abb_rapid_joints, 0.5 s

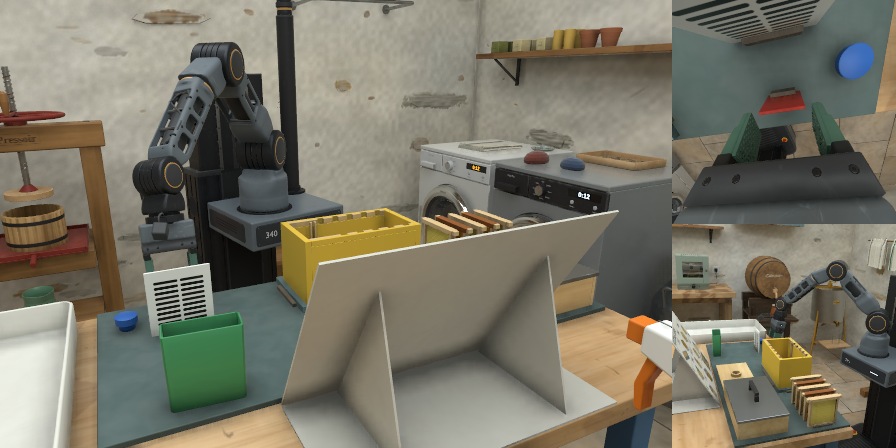R joints 51 38 95 13 38 -48, 411 -393 75, 22 -5 -98, -21 -98 0, 64. Torso joints 492. Base. Camera 1306 -671 441, -77 57 -29, 60 80 -1
MoveAbsJ [51.1,38.0,94.6,13.1,38.1,-48.5], vmax, fine, tool0;
g_MoveTo 63.9;
Set_torso [491.5];
Set_base [0.0,0.0,0.0];

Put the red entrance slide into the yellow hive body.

MoveAbsJ [51.1,38.4,94.6,13.2,37.7,-48.7], vmax, fine, tool0;
g_MoveTo 23.9;
